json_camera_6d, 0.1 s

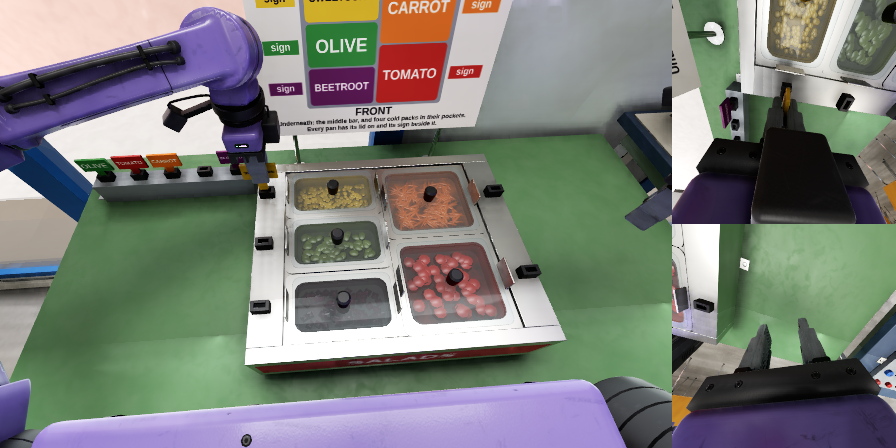R 449 -20 444, 0 53 85, 83 -47 30, 40. L -130 -88 534, 0 53 85, 7 84 -53, 8. Base. Head -4 58. Camera 1359, 0 -53 -85
{"right": {"position": [0.449, -0.020, 0.444], "rotation": [-0.560, -0.703, 0.438, 0.829, -0.474, 0.297], "gripper": 0.040}, "left": {"position": [-0.130, -0.088, 0.534], "rotation": [0.998, -0.058, 0.036, 0.068, 0.845, -0.531], "gripper": 0.008}, "base": [0.000, 0.000, 0.000], "head": [-0.071, 1.012]}

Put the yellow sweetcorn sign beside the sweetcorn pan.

{"right": {"position": [0.449, -0.020, 0.444], "rotation": [-0.560, -0.703, 0.438, 0.829, -0.474, 0.297], "gripper": 0.040}, "left": {"position": [-0.127, -0.089, 0.534], "rotation": [0.998, -0.058, 0.036, 0.069, 0.845, -0.530], "gripper": 0.000}, "base": [0.000, 0.000, 0.000], "head": [-0.071, 1.010]}
